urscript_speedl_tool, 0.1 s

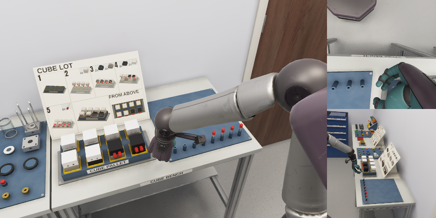R 2 700 617, 10 58 81, -32 79 -53, 21, tips 15 29 124, 24 65 125, 6 65 125, -10 40 66, -21 40 59. Base. Camera 1602, -1 65 76, 100 2 0

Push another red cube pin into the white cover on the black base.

speedl(in_tool([0.123, -0.128, 0.092, -0.73, 0.48, 0.44]), a=5)
rq_move(198)
set_thumb([0.000, 0.000, 0.000])
set_index([0.000, 0.000, 0.000])
set_middle([0.000, 0.000, 0.000])
set_ring([0.000, 0.000, 0.000])
set_little([0.000, 0.000, 0.000])
set_base([0.000, 0.000, 0.00])
